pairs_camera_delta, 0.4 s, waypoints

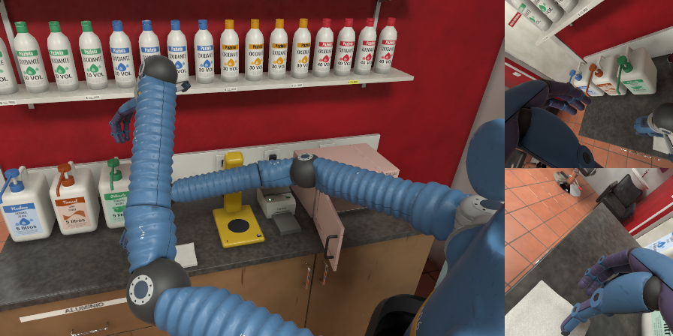R -392 291 1282, -3 87 50, -96 11 -24, 46, tips 15 11 144, 23 72 142, 6 72 142, -10 73 137. L -303 -69 998, -3 87 50, 87 27 -42, 116, tips 15 27 139, 23 -111 142, 6 -111 142, -10 -112 137. Camera 1821, 3 -87 -50

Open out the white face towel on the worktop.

R: position x=+8 y=-10 z=-12 rotation rx=-0.5 ry=+11.4 rz=+6.4 grip=-1 thumb thumb_x=+0 thumb_y=-1 thumb_z=-1 index index_x=+0 index_y=+0 index_z=+0 middle middle_x=+0 middle_y=+0 middle_z=+0 ring ring_x=+0 ring_y=+0 ring_z=+0 | L: position x=+0 y=+0 z=+0
